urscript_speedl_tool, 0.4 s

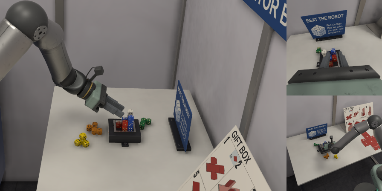R -15 734 1220, 84 54 3, 3 1 -100, 29. Base. Camera 843, 4 48 88, 100 -9 0

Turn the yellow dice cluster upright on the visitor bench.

speedl(in_tool([-0.075, 0.019, -0.076, -0.53, -0.16, 0.35]), a=5)
rq_move(126)
set_base([0.000, 0.000, 0.000])
